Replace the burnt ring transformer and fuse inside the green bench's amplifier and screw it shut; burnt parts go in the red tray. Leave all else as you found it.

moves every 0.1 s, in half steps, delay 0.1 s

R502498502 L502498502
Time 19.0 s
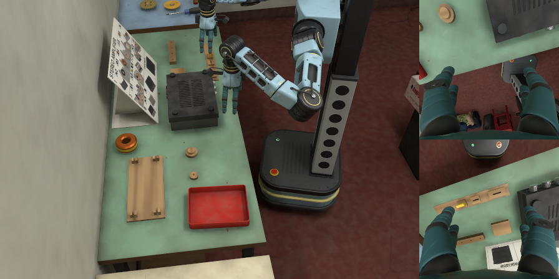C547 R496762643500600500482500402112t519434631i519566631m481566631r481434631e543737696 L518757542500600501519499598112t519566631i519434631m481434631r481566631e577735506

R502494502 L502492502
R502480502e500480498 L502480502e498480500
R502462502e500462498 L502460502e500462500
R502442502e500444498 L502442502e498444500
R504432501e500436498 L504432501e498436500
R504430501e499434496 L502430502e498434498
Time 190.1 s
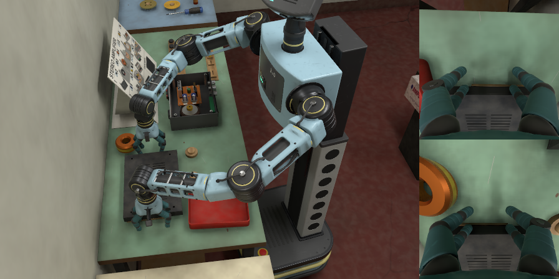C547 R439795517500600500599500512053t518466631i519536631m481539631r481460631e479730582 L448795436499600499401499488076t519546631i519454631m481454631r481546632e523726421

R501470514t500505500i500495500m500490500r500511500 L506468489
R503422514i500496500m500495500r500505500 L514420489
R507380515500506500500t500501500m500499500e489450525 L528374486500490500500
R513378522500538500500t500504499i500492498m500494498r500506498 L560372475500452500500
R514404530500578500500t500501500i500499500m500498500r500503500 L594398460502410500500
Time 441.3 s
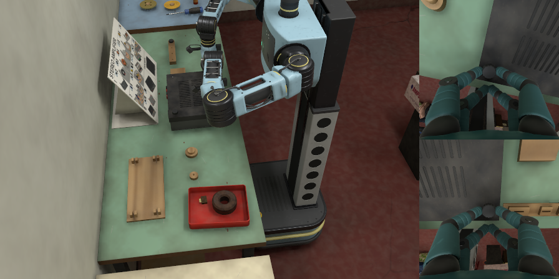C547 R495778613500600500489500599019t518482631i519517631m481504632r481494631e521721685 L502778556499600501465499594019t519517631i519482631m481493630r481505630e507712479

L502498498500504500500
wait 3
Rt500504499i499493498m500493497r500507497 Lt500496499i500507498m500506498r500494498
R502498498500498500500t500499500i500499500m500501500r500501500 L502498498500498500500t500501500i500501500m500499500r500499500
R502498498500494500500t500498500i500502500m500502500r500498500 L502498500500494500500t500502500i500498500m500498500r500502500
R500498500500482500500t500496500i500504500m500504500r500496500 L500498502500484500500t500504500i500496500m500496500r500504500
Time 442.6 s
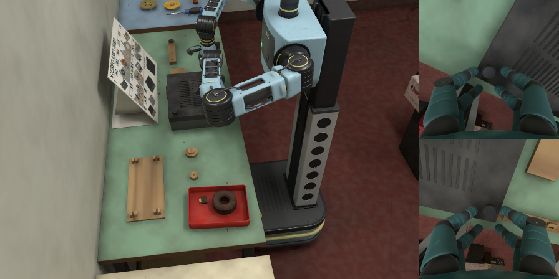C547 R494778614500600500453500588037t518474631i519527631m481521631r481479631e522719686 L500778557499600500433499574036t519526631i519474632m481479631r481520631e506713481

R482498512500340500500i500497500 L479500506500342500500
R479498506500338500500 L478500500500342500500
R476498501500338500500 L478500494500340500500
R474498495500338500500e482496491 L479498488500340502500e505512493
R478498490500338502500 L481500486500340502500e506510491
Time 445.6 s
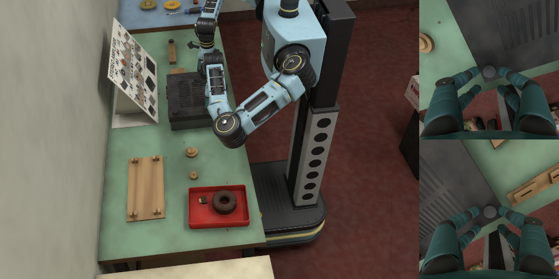C547 R494778611500600500544500590027t518479631i519522631m481522631r481478631e516715683 L502778553500600501526499597027t519521631i519478632m481479631r481522631e514734478

R506500499500504500500m500498500r500502500 L502498498500504500500t500499500i500503499m500502500r500498500
Rt500502499i500495498m500495498r500505498 L502498498500504500500t500496499i500507498m500506498r500494498
R504500497500504500500t500505498i500490497m500491497r500509497 L502498498500504500500t500493497i500511495m500510496r500490496
R502500498500508500500t500508497i500488496m500488496r500512496 L502500498500508500500t500491497i500513495m500512496r500488496
R502498498500516500500 L501498496500516500500t500492497m500508497r500492497
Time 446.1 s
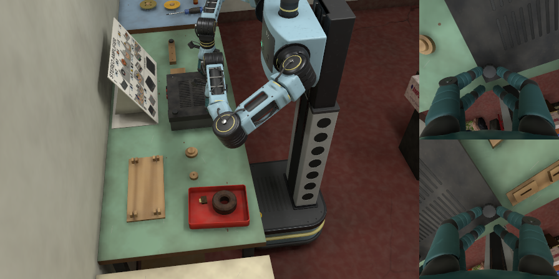C547 R494778611500600500546500589020t518482630i519518631m481514629r481486629e516715683 L502778552500600501528499596019t519518631i519483631m481487629r481513629e514734477

R501498494500530502500t500508498i500487496m500493498r500507498 L501498494500530500500t500491497i500513495m500505498r500494498
R498498492500550502500t501509498 L498498492500550500500r500497499e496482491
R494498489500584500500 L493500487500584500500i500513496e497476484
R489498486500616500500 L491500484500616500500e496468482
R483498487500640500500 L485498485500638500500
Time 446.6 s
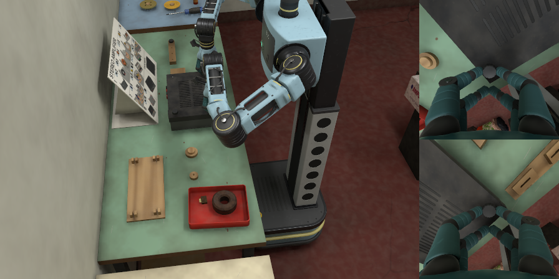C547 R493778610500600500572500569019t519483631i519518631m481507628r481493628e515716682 L501778551500600501558499582019t519518630i519483631m481493627r481507627e514732476

R480498490500650500500t500507498i500490497m500501500r500499500 L481498488500648500500
R476498495500654500500t500506498i500491497 L478498492500652500500
R478500500500656500500t500505498i500492498m500503501r500497501e492504491 L477498497502652500500
R479500506500656500500i500493498 L478498500502652500500
R482500510500656500500i500492497 L478498504500654500500e486472509
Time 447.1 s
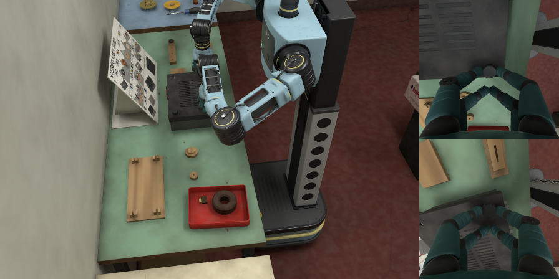C547 R490778609500600500597500474020t519482631i519518631m481509628r481492628e513718680 L497778548501600500600499495018t519518630i519483631m481493627r481507627e513726474

R485498515500654500500t500508497i501489496m500497499r500503499 L482498510500654500500e484472511
R489498518500654500500t500509497i501488496m500496498r500504498 L484500513500654500500e483474516
R492498522500656500500i501488496 L487500517500654500500
R497498523500656500500i501488496m500497499r500503499 L492500520500654500500
R502496522500656500500i501488496 L496500521500654500500
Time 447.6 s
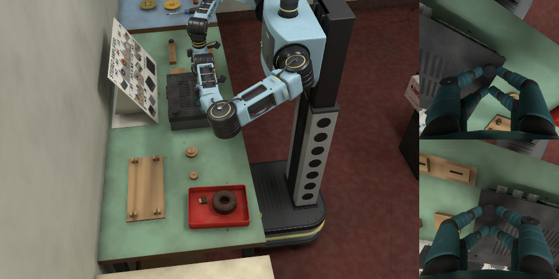C547 R487778612500600499525499403019t519483631i519518631m481507627r481493627e515718682 L493778551501600499545499411018t519518630i519483631m481493627r481507627e510721476

R507498523502656500500 L502498522500654500500
R512498520502656500500e519494514 L506498521500654500500
R516498517500656500500 L512498520500654500500
R521498514500656500500 L516498517500654500500
R523498512500654500500t500508497i501488496m500499499r500501499 L519498514500654500500e489480517
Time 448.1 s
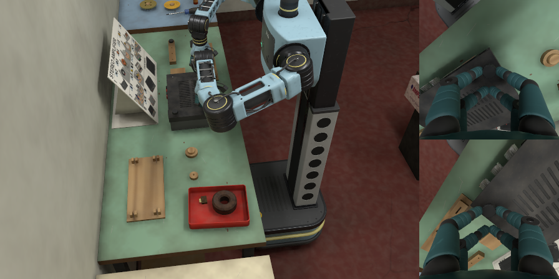C547 R488778615500600500435500424019t519483631i519518631m481507628r481493628e519718685 L492778555500600498454499411018t519517630i519483631m481493627r481507627e507719481

R526498505500654500500i501489496 L523498512500654500500e491478508
R527498501500654500500i501489496 L524498507500654500500
R525498495500656500500i501488496 L525498501500652500500
R525498491500656500500i501487495m500498499r500502499 L525498495500652500500
R522498485500656500500i501487495e495504497 L525498491500654500500
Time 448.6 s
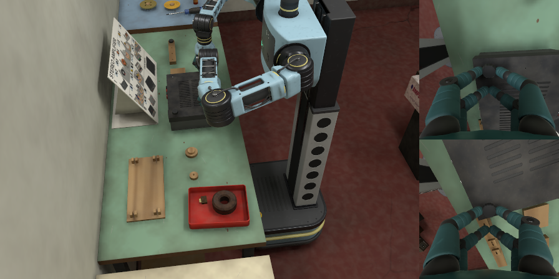C547 R492778616500600500402500519019t519483631i519518631m481507627r481493627e523718687 L496778558499600499400499496018t519517630i519483631m481493627r481507627e506715483

R519498482500656500500t500509497i502487495 L523500485500654500500
R516498478500656500500i502488495 L521500481500654500500
R512498477500648500500i502488495 L516500480500646500500
R509498482500608500500i502488495 L511500483500606500500
R506498489500564500500i502488496 L506500489500562500500
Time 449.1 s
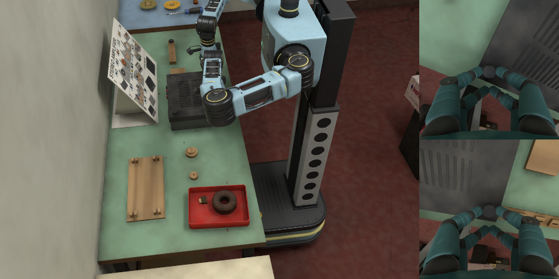C547 R495778613500600500477500597019t518483631i519518631m481507627r481493627e521720685 L501778556499600500454499589018t519517630i519483631m481493627r481507627e506713480

Ri502487496
Ri502487496
Ri502487495
Ri502487495
Rt500506498i501491497 Lt500494498i500510496m500501500r500499500
R502498498500498500500t500502499i500497499m500499500r500501500 L502498500500498500500t500498500i500504499
R502498498500496500500t500499500i500501500m500501500r500499500 L502498500500496500500t500501500i500499500m500499500r500501500
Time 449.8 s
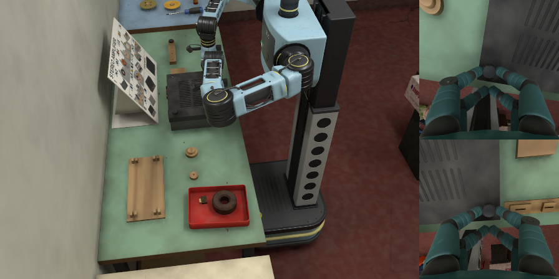C547 R495778613500600500496500600019t519482631i519518631m481507627r481493627e521721685 L502778555499600501471499596019t519518630i519483631m481493627r481507627e507712479

R500498498500494500500t500497500i500503500m500503500r500497500 L502498500500494500500t500503500i500497500m500497500r500503500
R500498500500484500500t500495500i500505500m500505500r500495500 L500498500500484500500t500505500i500495500m500495500r500505500e498496502
R497498507500444502500t500494500i500505500m500511502r500489502 L497498507500444500500t500506500i500494500m500490502r500511502
R495498515500398502500t500497500i500503500m500512503r500488503 L493500514500400500500t500503500i500496500m500489503r500512503
R492500520500364500500i500501500m500510503r500490503 L487500517500366500500m500490503r500510503
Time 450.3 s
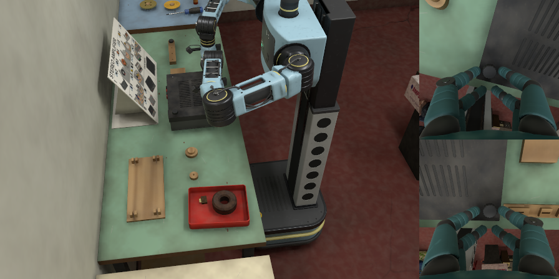C547 R494778613500600500479500598031t519477631i519523631m481514628r481486628e521720685 L501778556499600500455499589030t519524631i519477632m481486628r481514628e507712480

R488500521500348500500m500507502r500493502 L485500515500350500500m500493502r500507502e495512513
R485500517500342500500 L482498510500344500500
R482498512500340500500r500497501e501488504 L479498506500340502500m500497501r500503501
R479498506500338500500e494488499 L478498500500340502500
R478498500500338500500 L476500495500340502500
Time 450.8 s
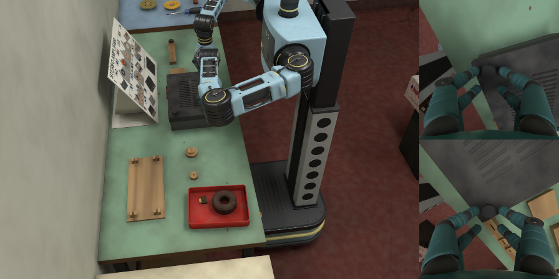C547 R492778616500600500405500532031t519476631i519524631m481522631r481477631e523718687 L497778558499600499400499508032t519524631i519476631m481478631r481523631e506714482

R476498495500338500500m500501500 L480500490500340500500
R480498490500338500500 L483500485500340500500
R481498486500338502500 L486500480500340500500
R486498480500338502500 L489498476500342502500e512514479
R489498478500340500500 L494498473500342502500e514512477
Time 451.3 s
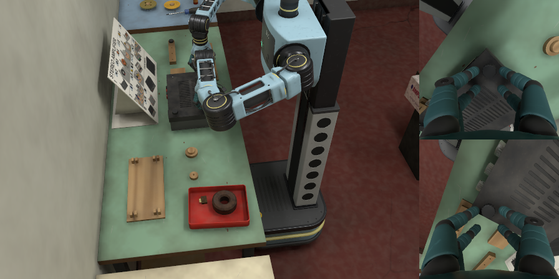C547 R488778615500600500422500438031t519476631i519524631m481523631r481477631e520718685 L493778556500600498438499421032t519524631i519476631m481477631r481523631e507718481

R493500475500340500500 L499498474500342502500e514512477
R499500474500340500500e474498483 L505500474500340500500e516516476
R505500473500338500500e476496482 L509500476500340500500e514516479
R511498473500338502500 L514500477500340500500
R516498476500338500500 L518500480500340500500
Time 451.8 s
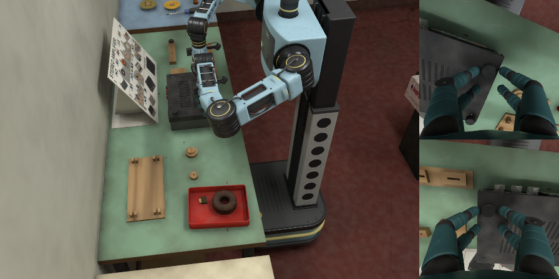C547 R487778611500600500531500405031t519476631i519524631m481523631r481477631e515718682 L493778550501600499551499414032t519524631i519476631m481477631r481523631e510721477

R520498480500338500500 L523500485500340500500
R523498485500340500500 L526498489500340500500
R527498490500340500500 L525500495500340502500
R528498496500340500500e500490502 L527500501500342502500e510524498
R527498503500338500500e506488507 L524502507500342502500e505522505
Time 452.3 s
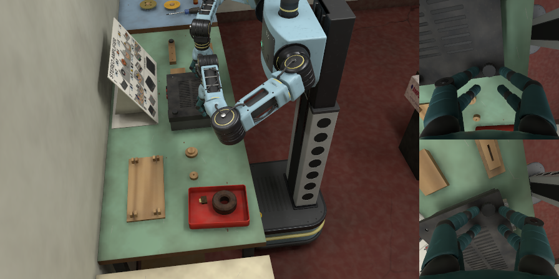C547 R490778608500600500599500484031t519476631i519524631m481523631r481477631e513718680 L498778548501600501600499505032t519524631i519476631m481477631r481523631e513726474

R526500507500338500500e508486509 L523502512500342500500
R523500512500338500500 L520502516500340500500
R519500514500348500500 L516500519500348500500
R515500511500388500500 L513498514500388500500
R507500507500436500500
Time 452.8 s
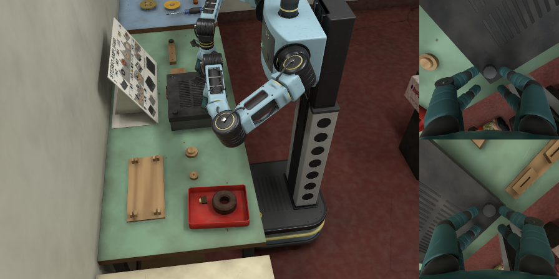C547 R494778610500600500560500580031t519476631i519524631m481523631r481477631e515716682 L501778552500600501544499590032t519524631i519476631m481477631r481523631e514731476

hold
R502498500 L502500500500492500500
hold
hold
Rt500504500i500495500m500496500r500505500 Lt500496501i500506500m500505500r500494500
R502500500500502500500 L504500499500502500500
